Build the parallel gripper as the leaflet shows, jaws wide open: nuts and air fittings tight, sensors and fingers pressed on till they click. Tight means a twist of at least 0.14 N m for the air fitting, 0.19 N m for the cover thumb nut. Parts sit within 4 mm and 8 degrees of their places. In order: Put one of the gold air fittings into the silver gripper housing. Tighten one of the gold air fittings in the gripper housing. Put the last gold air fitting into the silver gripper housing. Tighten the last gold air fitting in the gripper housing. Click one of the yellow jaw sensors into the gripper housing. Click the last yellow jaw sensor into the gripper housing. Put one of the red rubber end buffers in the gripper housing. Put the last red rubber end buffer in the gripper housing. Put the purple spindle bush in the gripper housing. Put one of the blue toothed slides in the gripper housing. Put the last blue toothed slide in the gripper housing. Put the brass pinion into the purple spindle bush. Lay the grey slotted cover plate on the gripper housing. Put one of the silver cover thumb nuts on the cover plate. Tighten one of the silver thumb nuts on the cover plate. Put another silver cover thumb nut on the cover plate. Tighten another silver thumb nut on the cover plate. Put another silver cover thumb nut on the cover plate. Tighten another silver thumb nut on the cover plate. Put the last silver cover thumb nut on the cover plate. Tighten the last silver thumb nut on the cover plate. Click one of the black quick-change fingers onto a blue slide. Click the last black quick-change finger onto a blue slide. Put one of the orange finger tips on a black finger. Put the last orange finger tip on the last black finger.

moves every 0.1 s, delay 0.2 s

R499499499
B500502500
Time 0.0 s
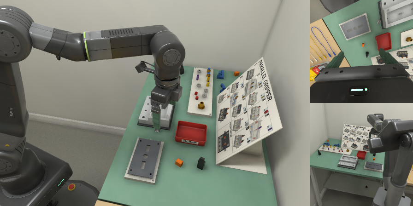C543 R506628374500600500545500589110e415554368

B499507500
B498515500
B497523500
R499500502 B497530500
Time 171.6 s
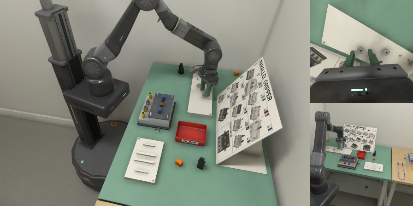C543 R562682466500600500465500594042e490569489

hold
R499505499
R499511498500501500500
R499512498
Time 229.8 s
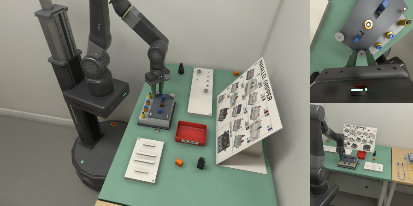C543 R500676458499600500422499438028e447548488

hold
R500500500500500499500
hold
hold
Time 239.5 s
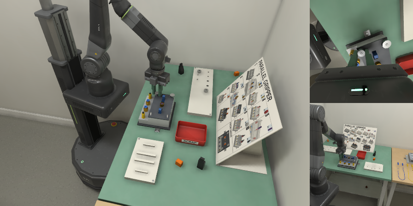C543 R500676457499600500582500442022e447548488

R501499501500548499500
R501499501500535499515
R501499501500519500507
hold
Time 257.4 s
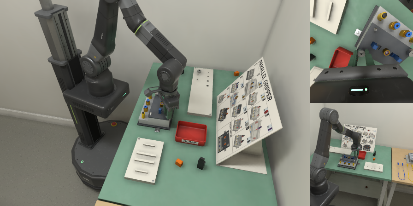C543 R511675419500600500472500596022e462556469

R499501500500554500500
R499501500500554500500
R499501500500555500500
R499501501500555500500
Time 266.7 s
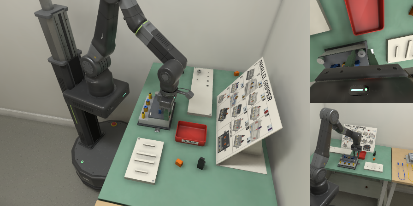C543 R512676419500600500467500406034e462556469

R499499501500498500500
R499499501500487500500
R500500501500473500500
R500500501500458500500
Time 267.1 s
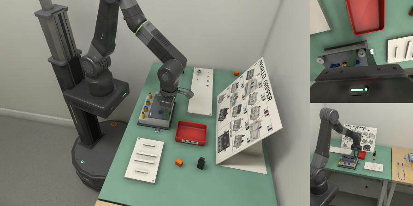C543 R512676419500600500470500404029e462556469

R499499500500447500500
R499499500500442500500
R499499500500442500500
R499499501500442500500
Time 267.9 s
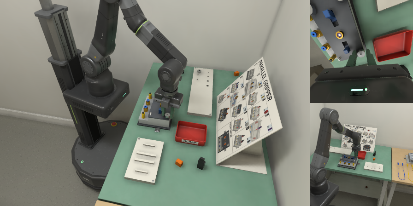C543 R512676419500600500595500469029e462556469

R499499501500442500500
R499499501500442500500
R500499501500441500500
R500500501500441500500
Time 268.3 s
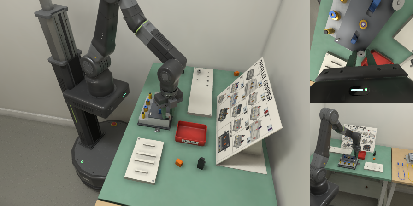C543 R512676419500600500585500553029e462556469

R499500501500442501500
R499499501500442501500
R499499500500442500500
R499499500500442500500
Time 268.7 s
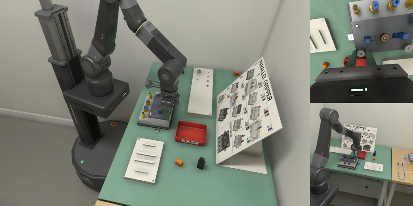C543 R512676419500600500513500599029e462556469

R499499501500442500500
R499499501500441500500
R499500501500441500500
R499500500500442500500
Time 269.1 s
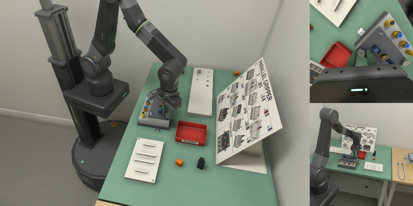C543 R512676420500600500432500574029e462556469

R500500500500442500500
R500499501500442500500
R499499501500443500500
R499499501500452500500
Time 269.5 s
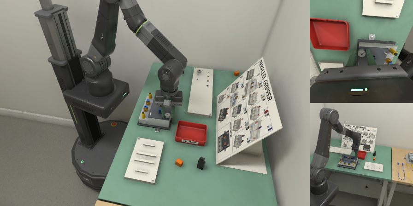C543 R512676419500600500400500495029e463556469

R499499501500465500471
R499499501500481500500
hold
R500500501
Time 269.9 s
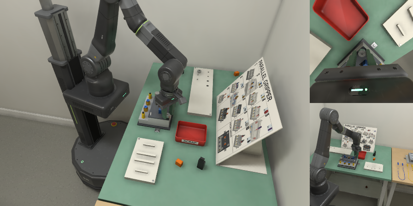C543 R512676420499600500423499437029e463556469

hold
hold
R501500502500513499500
R501500502500528499500
R501500501500543499500
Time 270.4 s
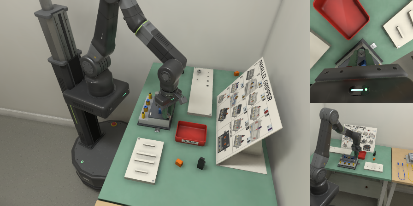C543 R511676419499600500423499437022e462556469

R501500501500554500500
R501500501500559500500
R501500501500559499500
R501500501500559499500
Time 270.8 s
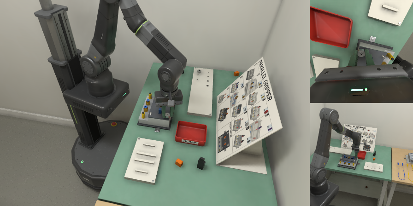C543 R511676419499600500400499499022e463556469

R501500501500560499500
R500499501500560500500
R500499501500559500500
R500500501500559500500
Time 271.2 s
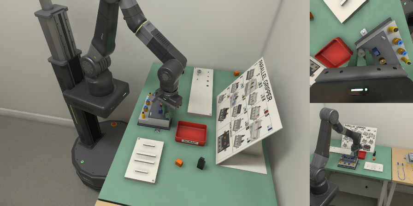C543 R512676419500600500435500576022e462556469

R500500501500559500500
R500500501500559499500
R500500501500559499500
R500500502500559500500
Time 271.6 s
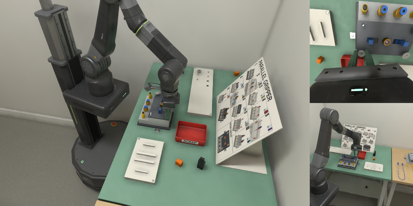C543 R512676419499600500517500599022e463556469

R500500502500559500500
R500500502500559500500
R500500502500559500500
R500500502500559500500
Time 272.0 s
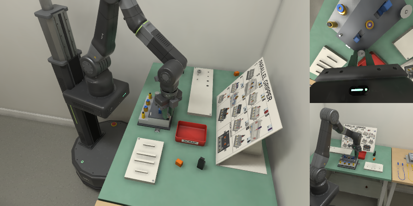C543 R512676419500600500587500550022e463556468

R500500502499559500500
R500500502499560500500
R501500502500559500500
R501500502500559499500
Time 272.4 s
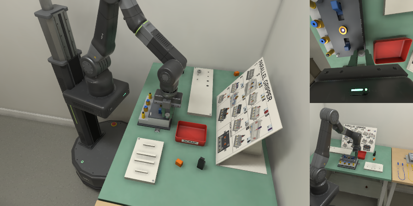C543 R511676419499600499594500465022e463556468

R501500502500559499500
R501500502500559499500
R501500502500557499500
R501500501500548499500
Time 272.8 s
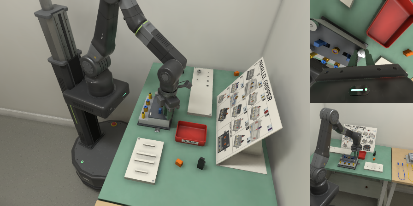C543 R511676419499600500533500406022e463556469

R501500501500536499514
R501500501499521499507
hold
hold
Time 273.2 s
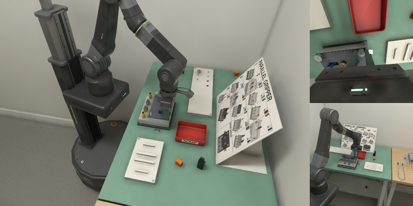C543 R511676419499600500471500404022e463556468

hold
R500499501500500500500
R499499500500498500500
R499499500500487500500
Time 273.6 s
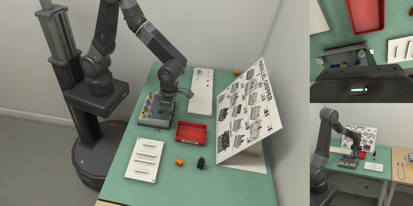C543 R512676419500600500468500405029e463556469

R499499501500473500500
R500499502500459500500
R499500501500448500500
R499500501500443500500
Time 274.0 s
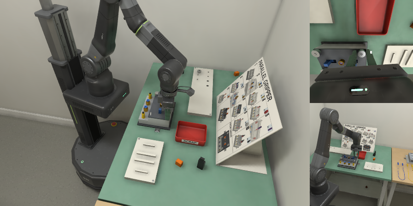C543 R512676419500600500496500400029e463556469

R499499500500443500500
R499499500500443500500
R499499501500442500500
R499499501500442500500
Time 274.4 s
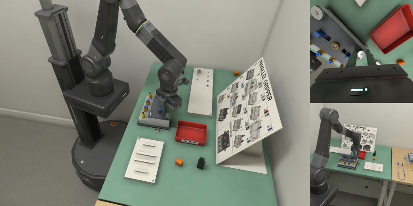C543 R512676419500600499572500430029e463556469

R500499501500443500500
R500500500500443501500
R499500501500443501500
R499499501500442500500
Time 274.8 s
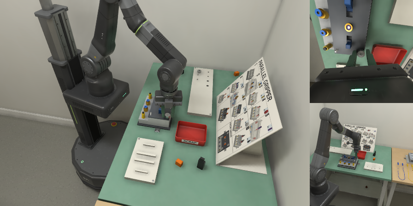C543 R512676419500600499600500509029e462556469

R499499501500442500500
R499500500500443500500
R499500500500443500500
R499499500500443500500
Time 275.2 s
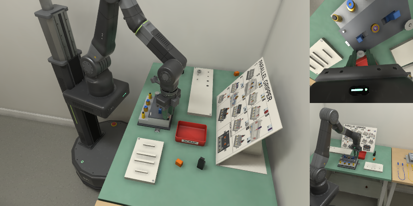C543 R512676420500600499557500582029e462556469

R499499501500442501500
R499499501500442501500
R499500501500443500500
R499500500500443500500
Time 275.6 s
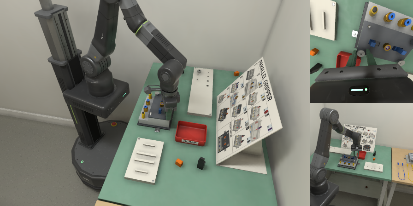C543 R512676420500600500474500597029e463556469

R499499500500443500500
R500499501500442500500
R500499501500444500500
R499499500500453500500
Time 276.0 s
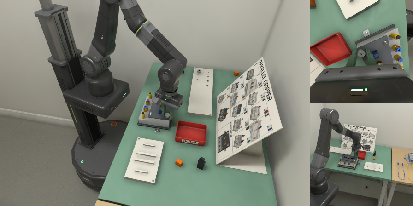C543 R512676419500600500410500544029e463556469

R499499500500465500471
R499499501500481500500
hold
hold
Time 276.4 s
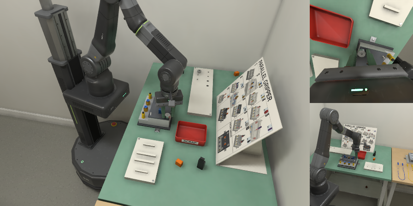C543 R512676419499600500402499482029e463556469

hold
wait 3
R501499501500513499500
R501499501500528499500
R501499501500543499500
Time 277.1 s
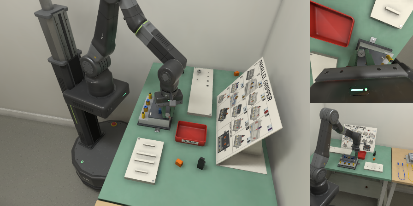C543 R511676419499600500402499480022e463556469

R501499501500553499500
R500499501499558499500
R500499501499559499500
R500499501500558499500
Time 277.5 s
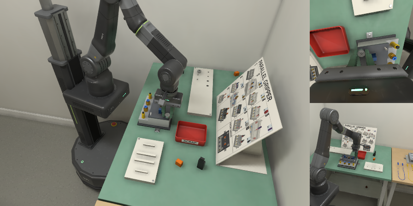C543 R511676419499600500407499537022e463556469

R500499501500558499500
R500499501500558499500
R500499501500558500500
R500499501500558500500
